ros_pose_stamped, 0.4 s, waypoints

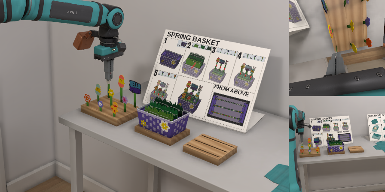R 604 -276 115, 0 0 -100, -92 39 0, 1. Camera -977 -875 735, 89 26 -38, 29 -96 3
pose: {position: {x: 0.6037, y: -0.2761, z: 0.1149}, orientation: {x: -0.552, y: 0.834, z: 0.002, w: 0.000}}
gripper: {position: 0.0010}

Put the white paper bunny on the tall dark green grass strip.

pose: {position: {x: 0.6039, y: -0.2766, z: 0.1346}, orientation: {x: -0.553, y: 0.833, z: 0.004, w: 0.000}}
gripper: {position: 0.0003}
